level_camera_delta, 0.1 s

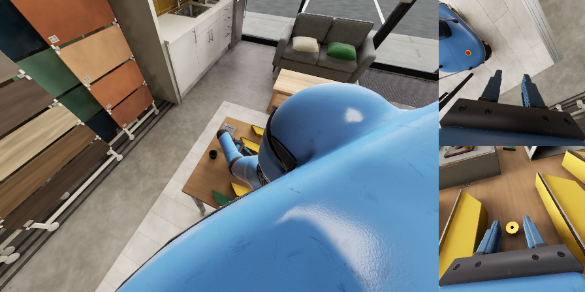R 184 833 453, 74 53 -41, -49 0 -87, 44. L -440 824 -375, 0 100 0, -95 0 -33, 40. Base. Camera 854, 0 84 54, 100 0 0

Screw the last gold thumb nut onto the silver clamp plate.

R502488499509500517500 L500500500 B500500500
